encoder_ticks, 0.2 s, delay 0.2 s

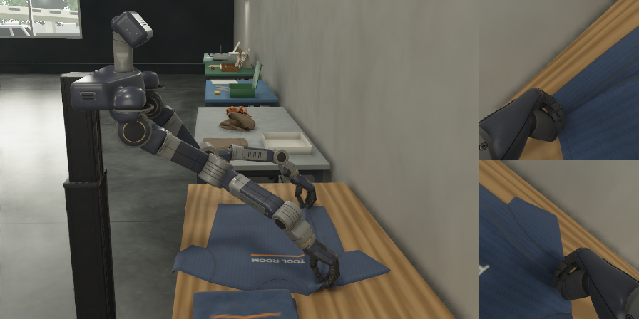R joints -12 58 86 52 -33 -47 -52, 640 -346 815, -1 0 -100, 99 -11 -1, 0, tips 17 45 121, 21 60 125, 4 60 124, -12 56 122, -28 57 109. L joints 6 50 3 32 9 -47 -19, 704 250 816, 0 0 -100, -99 10 0, 1, tips 17 -44 121, 21 -60 125, 4 -59 124, -12 -56 122, -28 -57 109. Torso joints 635. Base. Camera 298 -1649 1572, 7 96 -28, 100 -7 1
1912,2712,3023,2641,1672,1509,1461,0,17,45,121,21,60,125,4,60,124,-12,56,122,-28,57,109,2121,2614,2087,2415,2153,1519,1828,1,17,-44,121,21,-60,125,4,-59,124,-12,-56,122,-28,-57,109,635,0,0,2048

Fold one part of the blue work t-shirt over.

1904,2715,3022,2656,1673,1498,1461,0,18,64,112,20,44,119,4,53,121,-12,55,122,-28,57,109,2122,2612,2086,2432,2150,1499,1831,0,19,-65,112,20,-45,119,4,-52,121,-12,-55,122,-28,-56,109,634,0,0,2048
